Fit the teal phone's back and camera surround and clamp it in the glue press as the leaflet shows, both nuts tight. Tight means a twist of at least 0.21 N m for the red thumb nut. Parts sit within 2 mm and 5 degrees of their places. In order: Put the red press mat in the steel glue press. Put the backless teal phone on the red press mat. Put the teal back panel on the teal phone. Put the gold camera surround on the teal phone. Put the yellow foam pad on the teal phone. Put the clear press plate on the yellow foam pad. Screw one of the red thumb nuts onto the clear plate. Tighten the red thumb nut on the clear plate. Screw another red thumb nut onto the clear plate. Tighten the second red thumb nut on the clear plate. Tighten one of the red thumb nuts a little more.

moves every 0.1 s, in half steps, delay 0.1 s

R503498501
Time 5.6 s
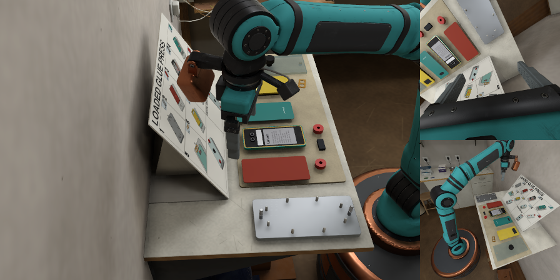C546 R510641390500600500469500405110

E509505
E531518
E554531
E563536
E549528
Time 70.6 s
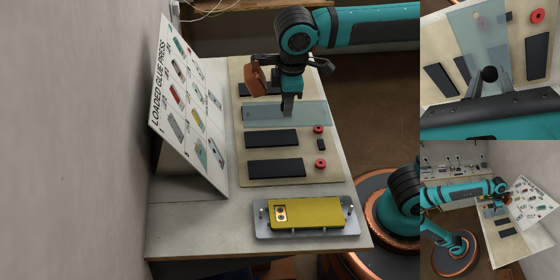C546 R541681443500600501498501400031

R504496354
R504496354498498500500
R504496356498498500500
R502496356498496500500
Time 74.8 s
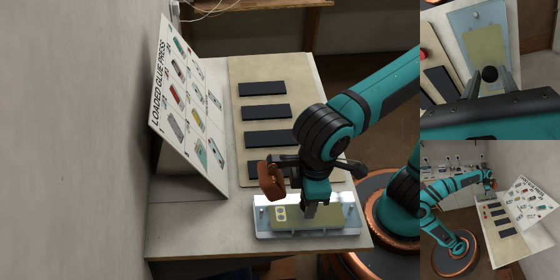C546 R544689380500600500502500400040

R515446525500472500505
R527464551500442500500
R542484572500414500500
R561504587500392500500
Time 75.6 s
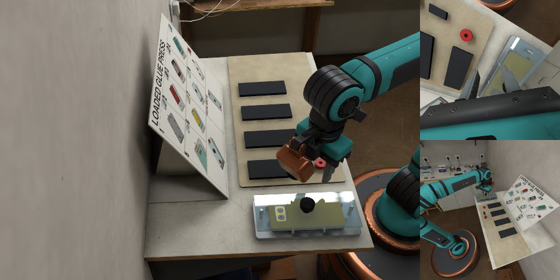C546 R554685403500600500577500436045

R597526515502418500495
R566526501500446500500
R538526496500468498500
R516522495
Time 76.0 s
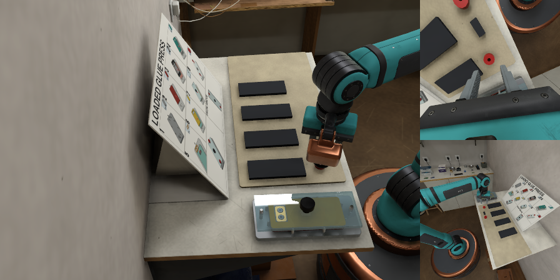C546 R559689417500600499597500475043

R506516498
hold
hold
hold
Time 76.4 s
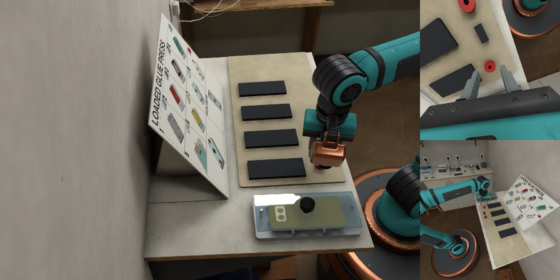C546 R560692418500600500598500479043

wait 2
R500516498500502500496
R500532498500504500494
R500540498
R500536498500504502500
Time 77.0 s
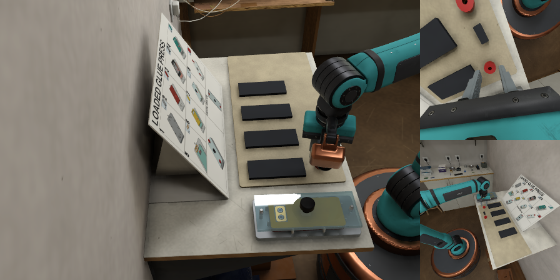C546 R560695418500600500597500477037

R500526498
R500518498
R500508498500502500500
R500504498500502500503
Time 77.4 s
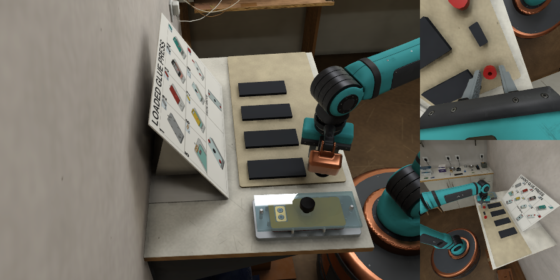C546 R560700418500600500597500476037

hold
R500498498500500500481
hold
hold
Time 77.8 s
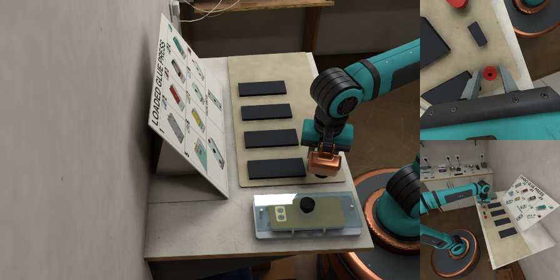C546 R560700418500600500597500475027

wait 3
R502498498502500500490
R502496498
R502484498
R500468498500500500500
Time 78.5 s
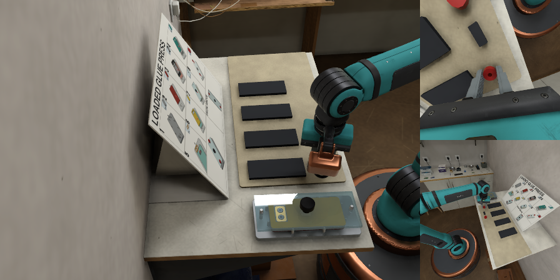C546 R560700418500600500597500475026

R500448498
R500438498
R500442498
R500456498
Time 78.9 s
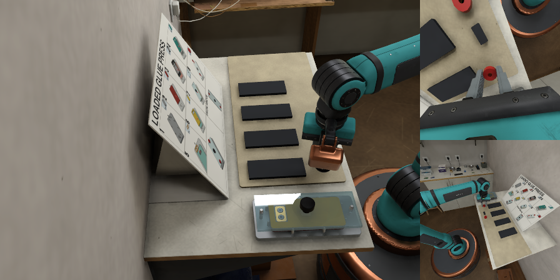C546 R560692418500600500597500475026

R500474498
hold
hold
hold
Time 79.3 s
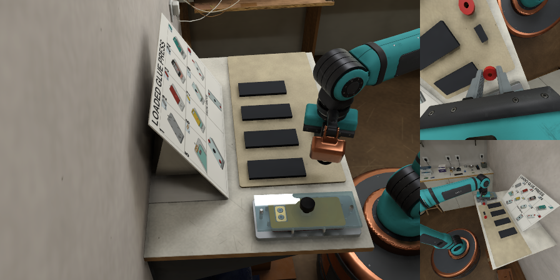C546 R560688418500600500597500475026

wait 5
R490498493500480500500
R477498487500456500500
R461496480500420500500
R447494479500396500500
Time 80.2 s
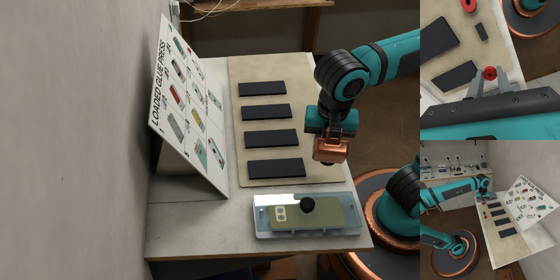C546 R560688416500600500599500489026

R437494483500378500500
R432494494500370500500
R430494506500368500500
R431492518500366500500
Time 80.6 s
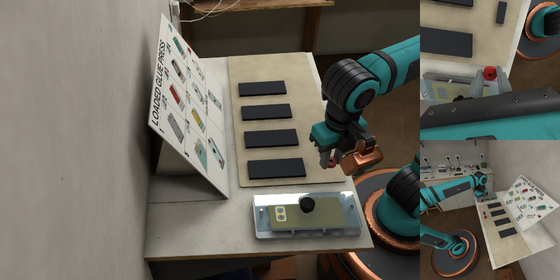C546 R563687405500600500584500554026

R434492532500366502500
R438492545500366502500
R447494559500368502500
R458494568500374500500
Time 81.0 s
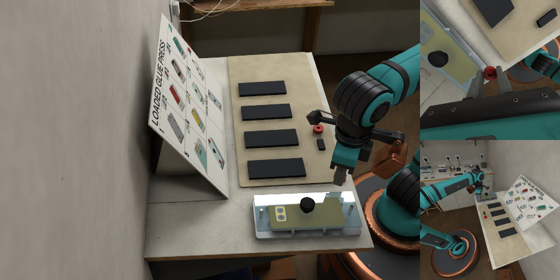C546 R566686394500600500523500597026

R474496567500388500500
R489498559500408500500
R498506540500436500500
R501514526500460500500
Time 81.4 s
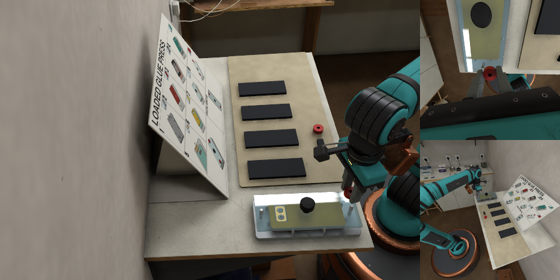C546 R568686383500600500462500593026

R499516512
R498512506
R498506502
hold
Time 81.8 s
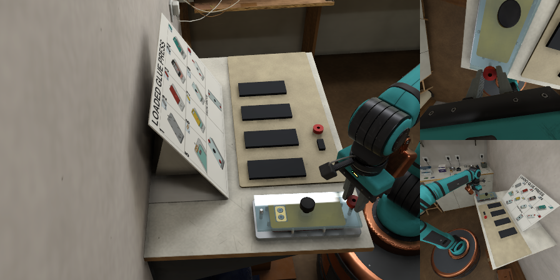C546 R569689381500600500451500587026

hold
hold
R498502500
R498506500
R496510502
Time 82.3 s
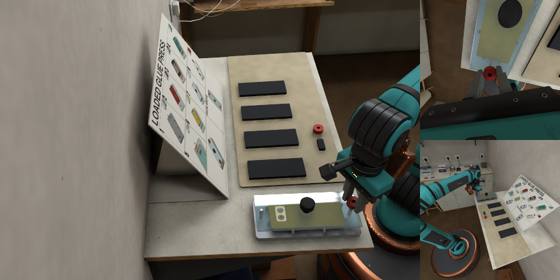C546 R569689380500600500451500587026

R496512502500506500500
R496508500500542500500
R498504500500584500500
R498500500500618500500
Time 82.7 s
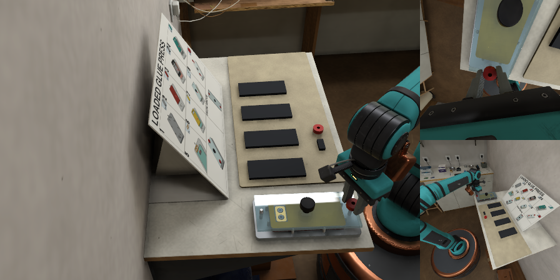C546 R569691381500600500461500592026

R498500500500632500500
R498500500500636500500
R498500500500638500500
R498500498500638500500
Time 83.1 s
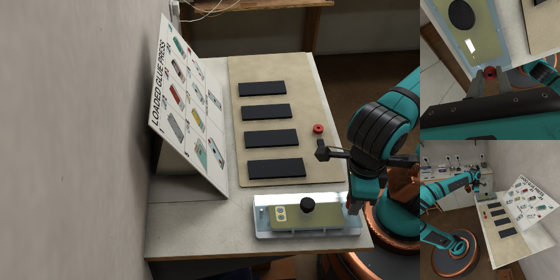C546 R569691381500600500533500594026

R498500498500638500500
R498500498500638500500
R500500498500638500500
R500500498500638500500
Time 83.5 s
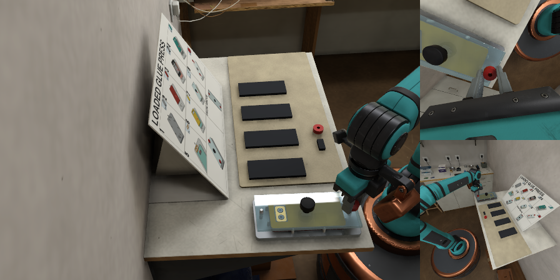C546 R569691381500600500590500543026

R500500498500638500500
R500500498500638500500
R502500498500638500500
R502500498500638500500
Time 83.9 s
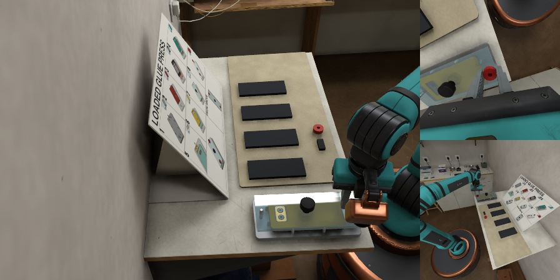C546 R569691381500600500594500467026

R502500498500636500500
R502500498500636500500
R504500498500638500500
R504500498500638500500
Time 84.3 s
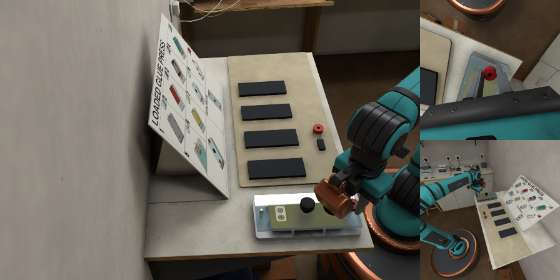C546 R569691381500600500544500410026

R504500500500638500500
R504500500500638500500
R504500500500638500500
R502500502500638500500
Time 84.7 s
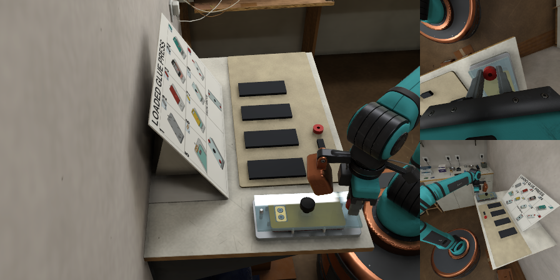C546 R569691381500600500467500406026

R502500502500638500500
R502500502500638500500
R502500502500638500500
R502500502500636500500
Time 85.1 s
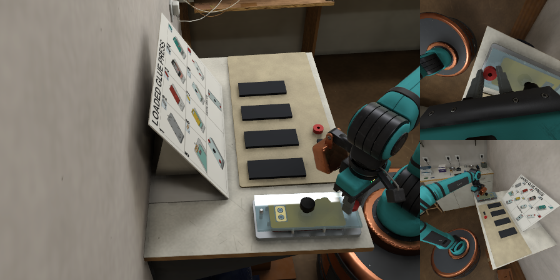C546 R569691381500600500410500457026

R500498502500636500500
R500498502500638500500
R500498502500632500500
R500498502500594500500
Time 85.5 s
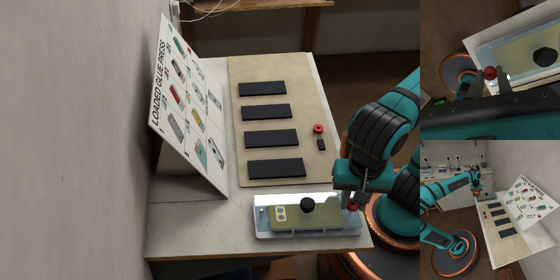C546 R569691381500600500405500533026

R498498502500552500500
hold
R498498502
hold
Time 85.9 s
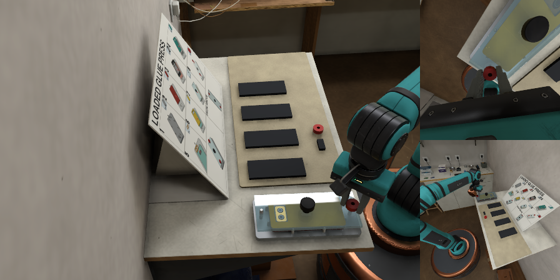C546 R569692381500600500420500561026

hold
R498498502500500500515
R498498502500500500509
hold
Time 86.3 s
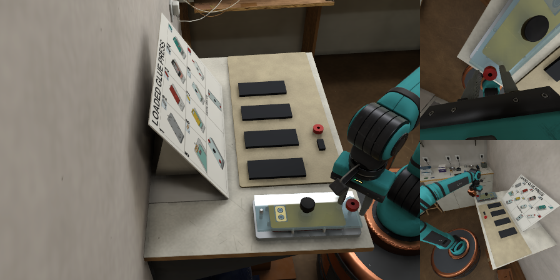C546 R569692380500600500421500561041

hold
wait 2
R498498502500474500500
R498498502500430500500
R498498502500388500500
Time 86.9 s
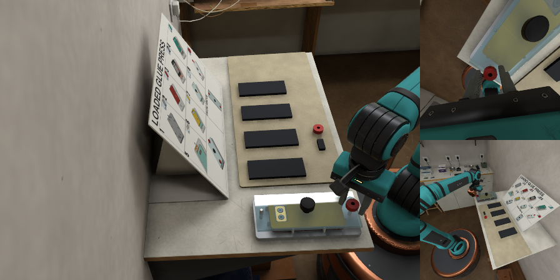C546 R569692380500600500417500555035

R498498502500364500500
R498498502500356500500
R498498502500354500500
R500498502498354500500
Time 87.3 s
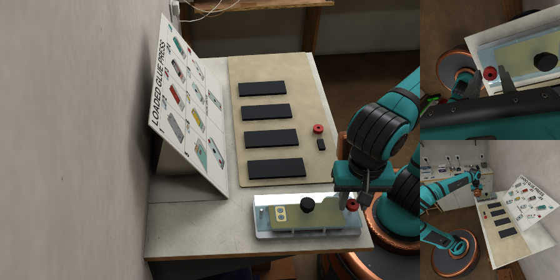C546 R569692380500600500401500484035

R500498502498354500500
R500498502498354500500
R500498502500354500500
R502498502500354500500
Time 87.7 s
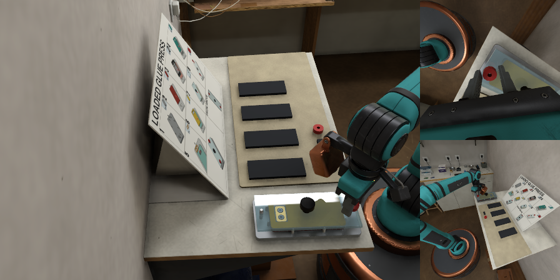C546 R569692380500600500445500416035

R502498502500354500500
R502498502500352500500
R502498502500352500500
R502498502500354500500
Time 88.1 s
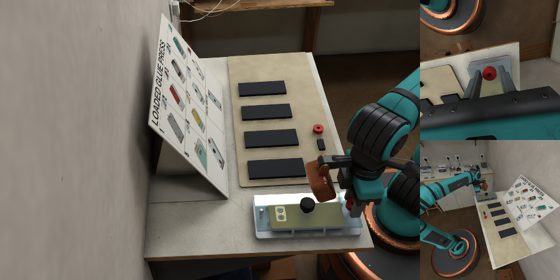C546 R569692380500600500525500403035

R504498500500354500500
R504496500500354500500
R502496498500354500500
R502496498500354500500
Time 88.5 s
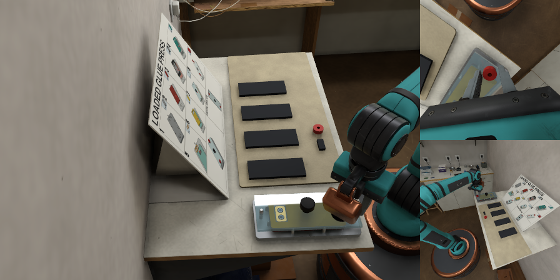C546 R569692381500600501589500454035

R502498498500354500500
R502498498500352500500
R502498498500352500500
R500498498500352500500
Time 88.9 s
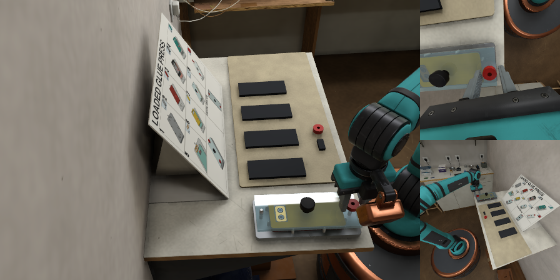C546 R569692381499600500594500535035

R500498498498354500500
R500498498498354500500
R500498498498354500500
R498498498500362500500
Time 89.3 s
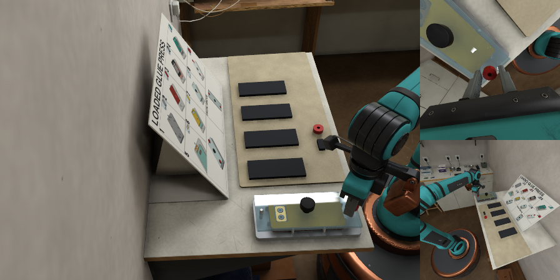C546 R569692381500600500537500593035

R498498500500380500500
R498498500500406500500
R498498500500436500500
R498498500500462500500
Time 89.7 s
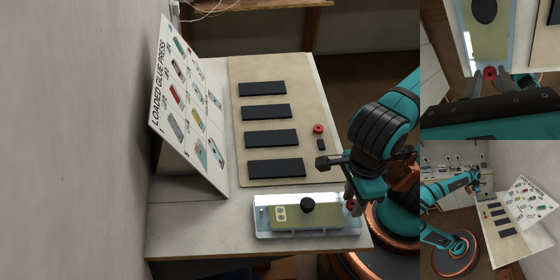C546 R569692381500600500472500596035

hold
hold
hold
R496498500500500500483
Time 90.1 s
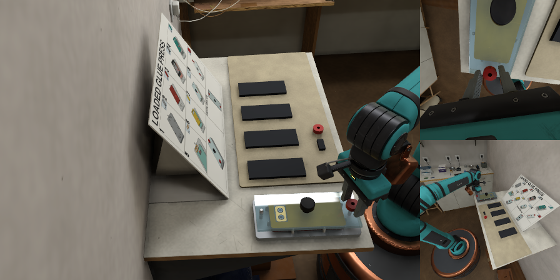C546 R569692381500600500461500592035

hold
hold
hold
R496498500500526500500
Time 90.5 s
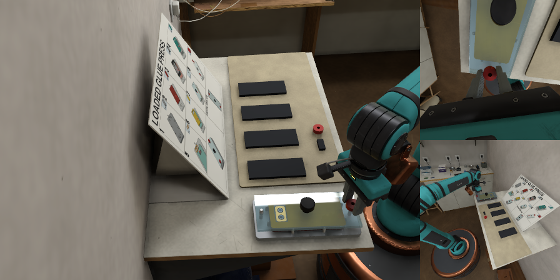C546 R569692381500600500461500592026

R496498500500570500500
R496498500500612500500
R496498500500636500500
R498498500500644500500
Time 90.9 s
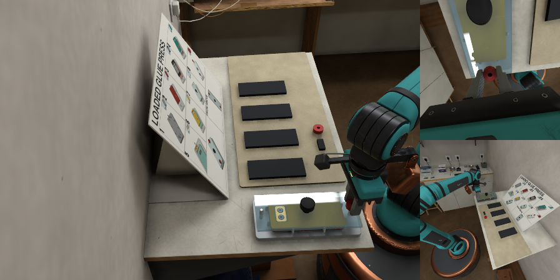C546 R569692381500600500510500600026

R498498500500648500500
R498498498500648500500
R498498498500648500500
R498498498500646500500
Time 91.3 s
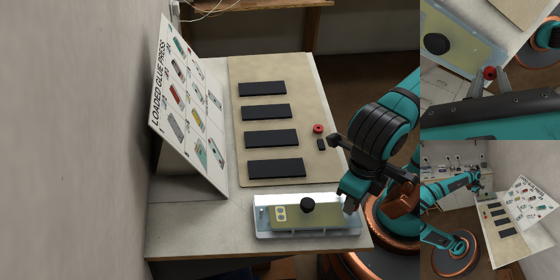C546 R569692381500600500580500559026

R498498498500646500500
R500498498500646500500
R500498498500646500500
R500498498500648502500
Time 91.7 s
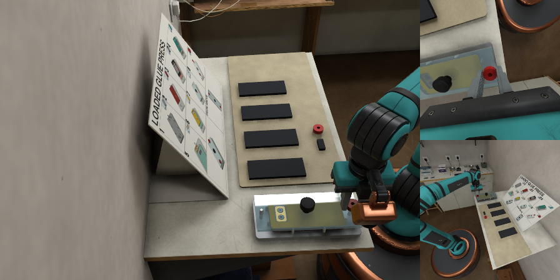C546 R569692381500600500598500481026

R500498498500648502500
R502498498500648502500
R502498498500646500500
R502498498500646500500
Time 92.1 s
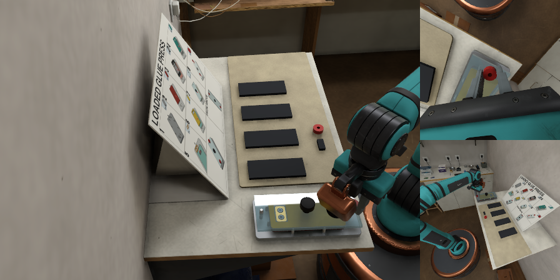C546 R569692381500600500551500414026

R502498500500646500500
R502498500500646500500
R502498500500646500500
R502498500500648500500
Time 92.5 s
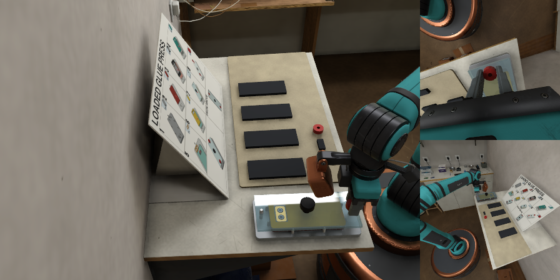C546 R569692381500600500471500404026

R502498502500648500500
R502498502498648500500
R500498502500646500500
R500498502498646500500
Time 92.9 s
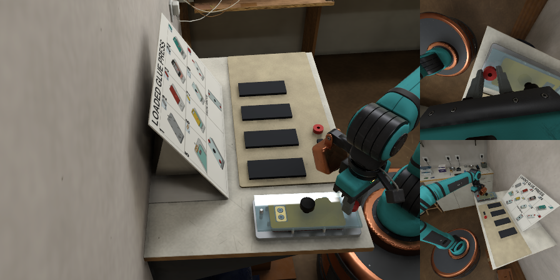C546 R569692381500600500409500458026

R500498502500646500500
R500498502500638500500
R498498502500622500500
R498498502500594500500
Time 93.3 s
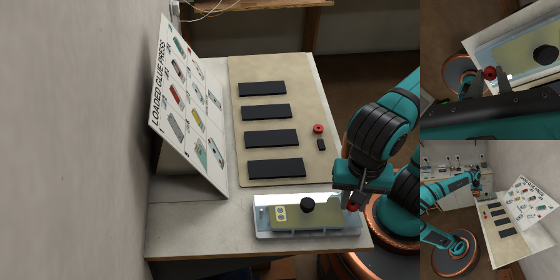C546 R569692381500600500406500535026

R498498502500564500500
R498498502500536500514
R498498502500518500509
hold
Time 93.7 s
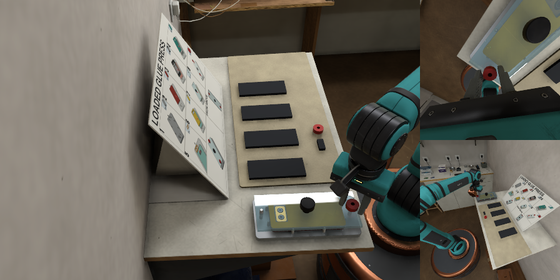C546 R569692381500600500420500560037

hold
hold
hold
R498498502500456500500
R498498502498412500500
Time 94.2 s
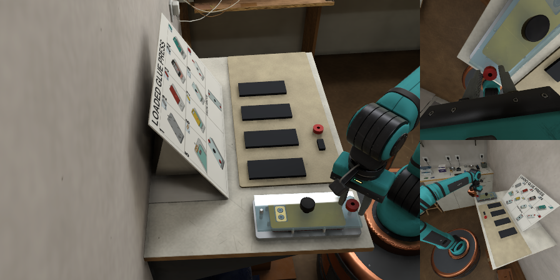C546 R569692381500600500418500558035

R498498502498378500500
R498498502498366500500
R498498502500364500500
R498496502500364500500
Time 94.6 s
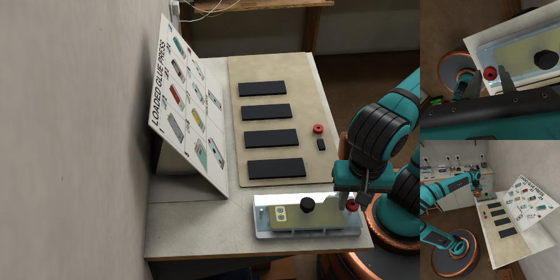C546 R569692380500600500401500489035

R498496502500364500500
R500498502500364500500
R500498502500362500500
R502498502500362500500
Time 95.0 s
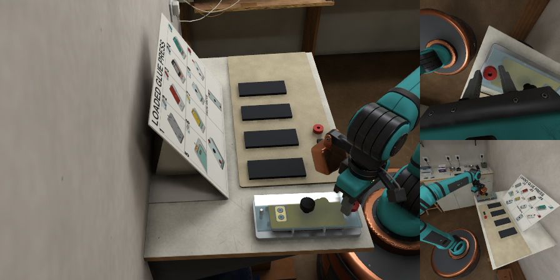C546 R569692381500600500436500423035

R502498502498362500500
R502498502498364500500
R502498502500364500500
R502498502500364500500
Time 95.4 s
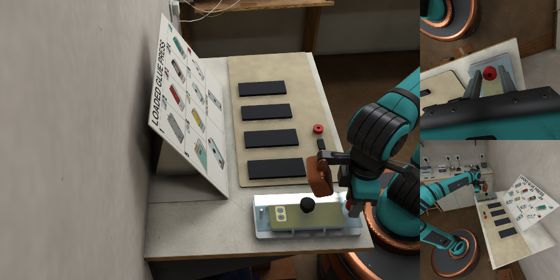C546 R569692381500600500509500400035

R502498500500364500500
R502498500500364502500
R502498500500362502500
R504498500500362500500
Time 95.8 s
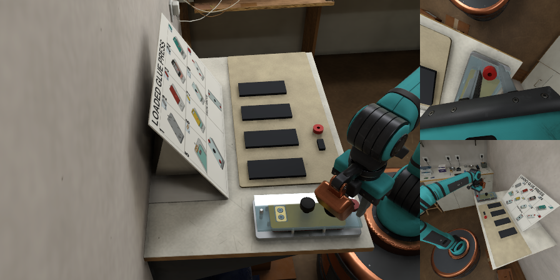C546 R569692380500600500577500436035

R504498500500362500500
R502498498500364500500
R500498498500364500500
R500496498500364500500
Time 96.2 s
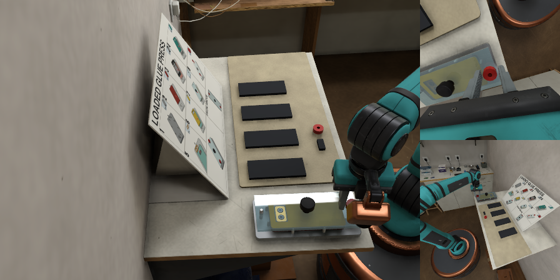C546 R569692381500600500600500508035

R500496498500362500500
R500498498500362500500
R500498498500364500500
R500498498500364500500
